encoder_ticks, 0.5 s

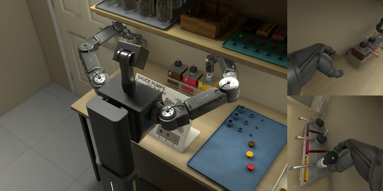R joints 103 36 -98 77 108 -55 -13, 626 -114 242, 1 1 -100, 63 78 2, 39, tips 12 12 104, 20 64 105, 5 63 105, -8 35 48, -18 35 43. L joints 100 66 -100 67 141 -63 -12, 580 359 243, -16 -62 -77, -97 26 0, 49, tips 13 -8 104, 20 -70 106, 5 -70 106, -8 -34 55, -18 -33 50. Torso joints 735. Base. Camera -767 -805 1391, 56 50 -66, 62 -78 -6
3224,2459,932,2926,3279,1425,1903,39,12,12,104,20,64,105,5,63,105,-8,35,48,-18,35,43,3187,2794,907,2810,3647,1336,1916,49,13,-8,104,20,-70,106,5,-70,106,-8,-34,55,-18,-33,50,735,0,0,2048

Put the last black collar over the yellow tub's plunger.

3173,2449,978,2875,3336,1388,1735,24,13,27,102,19,55,104,5,56,103,-8,35,47,-18,35,43,3187,2794,907,2810,3647,1336,1916,49,13,-8,105,20,-70,106,5,-70,105,-8,-34,55,-18,-32,50,735,0,0,2048
